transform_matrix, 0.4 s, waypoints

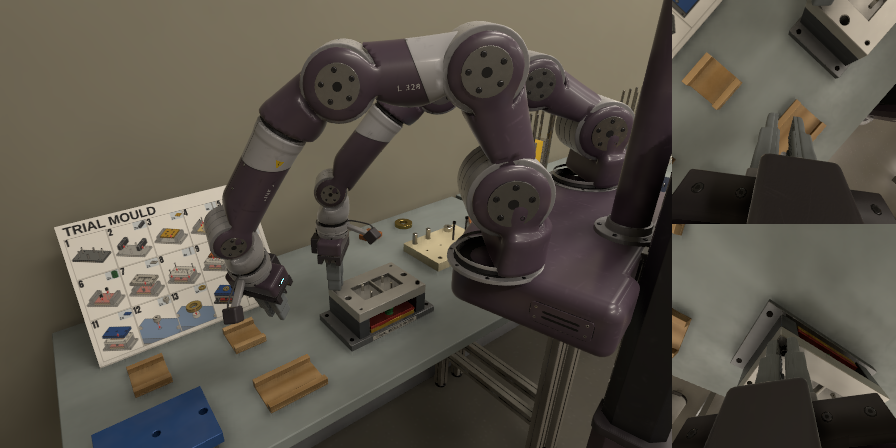R 424 150 96, 0 0 -100, 51 -86 0, 9. L 393 335 148, 12 -39 -91, -96 -30 0, 14. Base. Camera -158 729 644, 63 -64 -44, -73 -68 -5
right matrix: 0.860 0.509 0.004 0.424 0.509 -0.861 0.004 0.150 0.005 -0.001 -1.000 0.096; gripper: 0.009
left matrix: 0.271 -0.955 0.120 0.393 -0.870 -0.296 -0.393 0.335 0.411 0.002 -0.911 0.148; gripper: 0.014
base: 0.000 0.000 0.000

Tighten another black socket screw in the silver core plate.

right matrix: 0.934 -0.358 -0.003 0.423 -0.358 -0.934 -0.001 0.149 -0.002 0.001 -1.000 0.096; gripper: 0.006
left matrix: 0.271 -0.955 0.121 0.393 -0.870 -0.296 -0.393 0.335 0.411 0.001 -0.912 0.148
base: 0.000 0.000 0.001
